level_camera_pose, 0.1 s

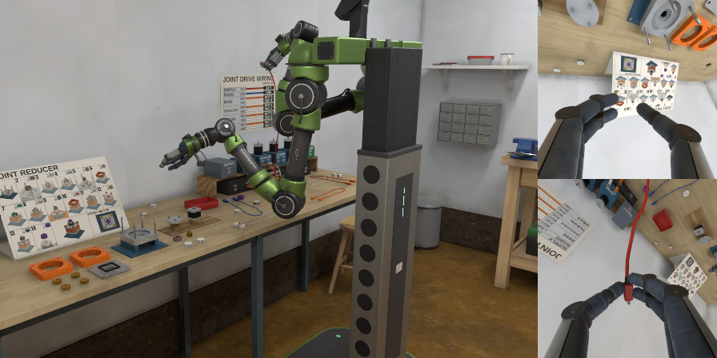R -10 5 2019, -67 67 34, -1 45 -89, 6, tips 0 -11 144, 12 10 146, -12 13 147. L -362 352 1673, -78 60 16, -36 -23 -90, 25, tips 0 21 146, 12 -20 146, -12 -20 146. Base. Camera 1443, 0 24 97, 100 0 0
R498501755433567534499545411006t500500500i500500500m500500500 L410588668422560516464477410025t500500500i500500500m500500500 B500500500

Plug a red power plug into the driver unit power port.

R498501755433567534499545411000t500511495i500490496m500489496 Li500499501 B500528501
